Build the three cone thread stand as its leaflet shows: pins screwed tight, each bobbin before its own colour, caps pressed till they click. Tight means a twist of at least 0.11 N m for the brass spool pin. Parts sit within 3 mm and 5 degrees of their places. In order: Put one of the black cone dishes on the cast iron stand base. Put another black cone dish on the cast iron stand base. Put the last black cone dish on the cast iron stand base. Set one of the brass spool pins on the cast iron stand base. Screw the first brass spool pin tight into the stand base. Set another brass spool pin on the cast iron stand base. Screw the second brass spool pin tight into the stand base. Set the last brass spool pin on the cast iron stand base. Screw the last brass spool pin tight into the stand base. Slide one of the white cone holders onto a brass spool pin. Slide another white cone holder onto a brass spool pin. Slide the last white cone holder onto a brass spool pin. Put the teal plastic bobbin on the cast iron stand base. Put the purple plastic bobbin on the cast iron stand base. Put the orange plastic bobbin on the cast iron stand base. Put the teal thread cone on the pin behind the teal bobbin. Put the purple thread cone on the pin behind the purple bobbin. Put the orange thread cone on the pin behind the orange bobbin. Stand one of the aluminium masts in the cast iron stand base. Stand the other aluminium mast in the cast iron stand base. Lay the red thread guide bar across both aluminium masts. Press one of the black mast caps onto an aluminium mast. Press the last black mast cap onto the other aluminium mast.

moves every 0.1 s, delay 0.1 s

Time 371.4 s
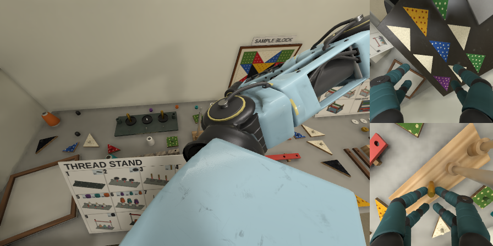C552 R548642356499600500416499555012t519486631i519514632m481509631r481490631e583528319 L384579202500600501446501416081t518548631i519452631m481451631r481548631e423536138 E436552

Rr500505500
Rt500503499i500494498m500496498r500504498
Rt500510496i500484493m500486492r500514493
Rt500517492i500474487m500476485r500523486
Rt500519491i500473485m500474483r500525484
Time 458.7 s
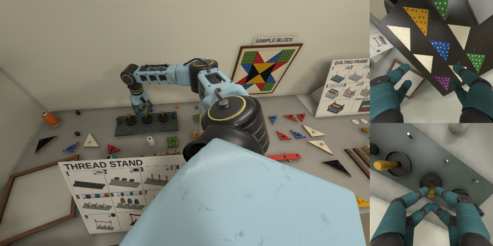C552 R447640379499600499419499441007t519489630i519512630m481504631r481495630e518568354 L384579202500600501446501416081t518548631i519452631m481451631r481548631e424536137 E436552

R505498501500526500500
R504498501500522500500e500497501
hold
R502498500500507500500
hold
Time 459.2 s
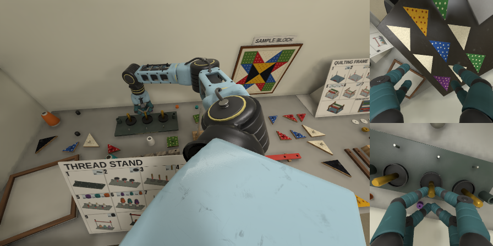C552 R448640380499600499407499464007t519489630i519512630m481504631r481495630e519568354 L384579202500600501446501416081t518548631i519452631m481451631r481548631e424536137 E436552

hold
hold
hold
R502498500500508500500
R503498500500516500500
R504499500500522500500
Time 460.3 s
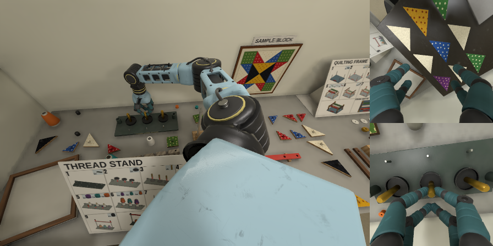C552 R450640380499600500400499504007t519489630i519512630m481504631r481495630e521568354 L384579202500600501446501416081t518548631i519452631m481451631r481548631e424536137 E436552

R505499499500526500500
R505499499500526500500
R505499498500526500500
R505499498500527500500
R505499498500527500500
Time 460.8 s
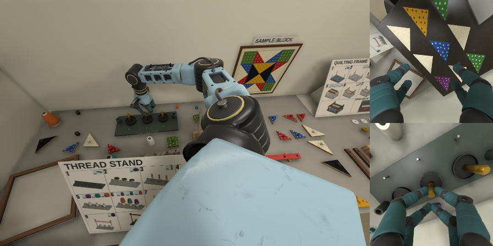C552 R451640380499600501408499538007t519489630i519512630m481504631r481495630e523568354 L384579202500600501446501416081t518548631i519452631m481451631r481548631e424536137 E436552

R504499498499526500500
R504499497499526500500
R504499497500526500500
R504499496500526500500
R504499496500526500500e502497501
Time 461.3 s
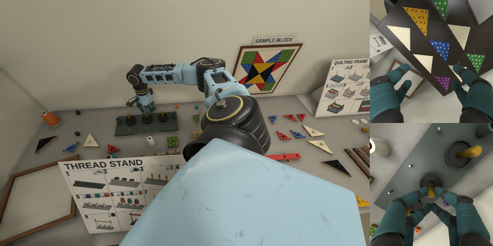C552 R452640379499600501427499568007t519489630i519512630m481504631r481495630e524568354 L384579202500600501446501416081t518548631i519452631m481451631r481548631e424536137 E436552

R503499496500526500500t499522488i500464474
R503499496500526500500
R503499496500526500500
R503499496500526500500
R503499496500526500500
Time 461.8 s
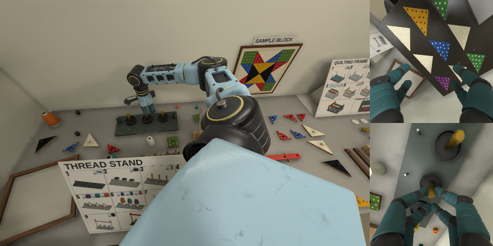C552 R454640378499600501454499589007t518489630i519512630m481504631r481495630e525567355 L384579202500600501446501416081t518548631i519452631m481451631r481548631e424536137 E436552

R503499496500527500500
R502499496500527501500
R502499496500526501500
R502499496500525501500
R502499496500522500500
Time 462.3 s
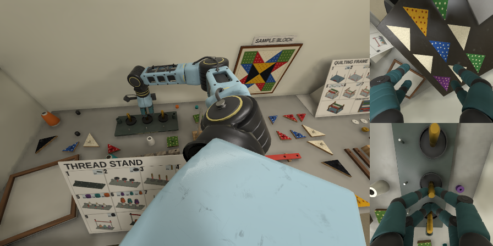C552 R454640377499600501488499599007t518489630i519512630m481504631r481495630e527567355 L384579202500600501446501416081t518548631i519452631m481451631r481548631e424536137 E436552

R501499497500519500500
R501499498500515500500
hold
hold
hold
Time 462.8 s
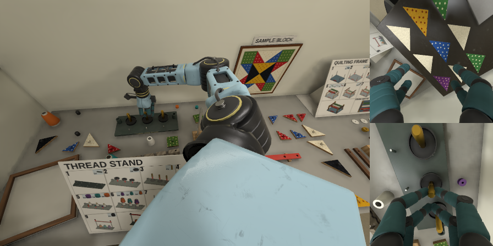C552 R454640376499600501507499600007t518489630i519512630m481504631r481495630e527567355 L384579202500600501446501416081t518548631i519452631m481451631r481548631e424536137 E436552

hold
hold
R502499499500504500500
R502499499500509500500
R501499498500515500500
R501499497500520500500
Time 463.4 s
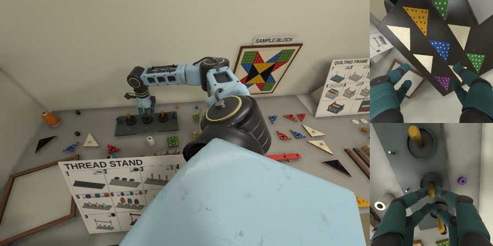C552 R454640376500600501514499599007t518489630i519512630m481504631r481495630e527567355 L384579202500600501446501416081t518548631i519452631m481451631r481548631e424536137 E436552

R501499496500523500500
R500499496500525500500
R500499496500526500500
R500499496500526500500
R500499496500526500500e498498500
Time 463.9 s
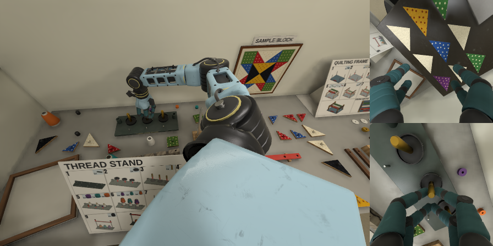C552 R454640375500600501545499590007t517489630i519512630m481504631r481495630e527568354 L384579202500600501446501416081t518548631i519452631m481451631r481548631e424536137 E436552

R500498496500526500500t502522488i499464474
R499498496500525500500i498464474
R499498496500523500500i498464474
R499499497500519501500i498464474
R499499498500514501500i498464474
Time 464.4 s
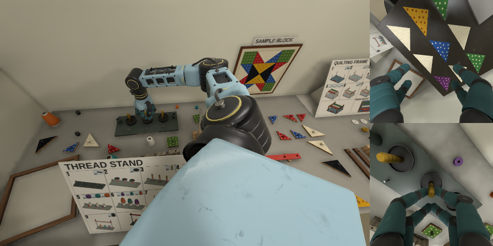C552 R454640373501600501570499571007t518489630i519511630m481504631r481495630e526568354 L384579202500600501446501416081t518548631i519452631m481451631r481548631e424536137 E436552

R500499498500509501500i498464474
R501499499500505500500i498464474
R501499499i498464474
Ri498464474
Ri498464474
Ri498464474
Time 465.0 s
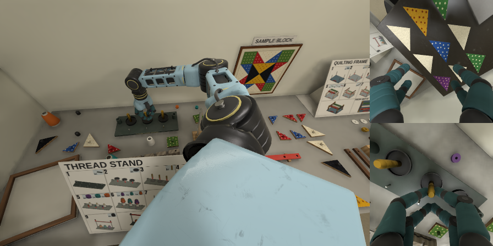C552 R454640373500600501575499566007t518489630i519511630m481504631r481495630e526568354 L384579202500600501446501416081t518548631i519452631m481451631r481548631e424536137 E436552

R501499499500501500500i498464474
R500499499500505500500i498464474
R500499498500509500500i498464474
R499499498500515500500i497464474
R498499497500520500500i497464474
R498499497500524500500i497464474
R497499497500526501500i497464474
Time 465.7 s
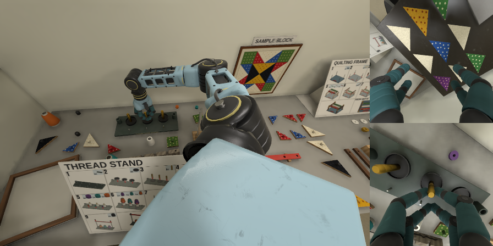C552 R453640372501600501584499554007t518489630i519511630m481504631r481495630e525569354 L384579202500600501446501416081t518548631i519452631m481451631r481548631e424536137 E436552

R497499498500526501500i497464474
R497499498500526500500i497464474
R497499499500525500500i497464474
R497499500500523500500i497464474
R497499501501519500500i497465475
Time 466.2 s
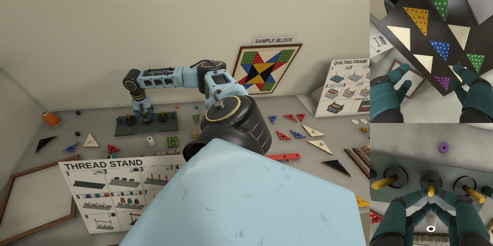C552 R452640372501600500597499523006t518489630i519511630m481504631r481495630e524570354 L384579202500600501446501416081t518548631i519452631m481451631r481548631e424536138 E436552

R498499502501514500500i497465475
R499499502501509500500i497465475
Ri496465474
Ri496465474
Ri496465475
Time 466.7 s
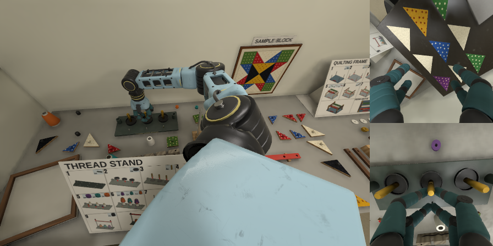C552 R451641371501600500600499508006t518489629i519511630m481504631r481495630e523570354 L384579202500600501446501416081t518548631i519452631m481451631r481548631e424536138 E436552

R500499503500501501500i496465475
Ri496465475
Ri496465475
Rt501517492i498472483m500471480r500529481
Rt500506498i499490496m500489495r500511495
Rt500499500i500501500m500501500r500499500
